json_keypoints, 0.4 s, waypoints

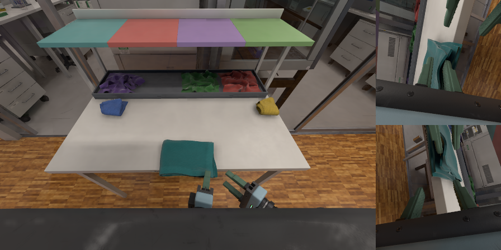R 330 -153 807, 73 64 -24, 31 0 95, 55. L 330 -70 840, 92 -24 -30, -31 0 -95, 20. Base. Head 0 52. Camera 175 0 1337, 62 0 -78, 0 -100 0
{"right": {"points": [242.2, -230.7, 835.3, 318.0, -153.6, 771.0, 341.0, -153.3, 842.7]}, "left": {"points": [218.8, -42.0, 876.2, 323.6, -70.6, 821.4, 335.9, -70.4, 859.5]}, "base": [0.0, 0.0, 0.000], "head": [-0.001, 0.899]}

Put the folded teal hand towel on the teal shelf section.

{"left": {"points": [216.2, -42.0, 878.9, 321.0, -70.5, 824.1, 333.3, -70.4, 862.1]}, "head": [-0.001, 0.898]}
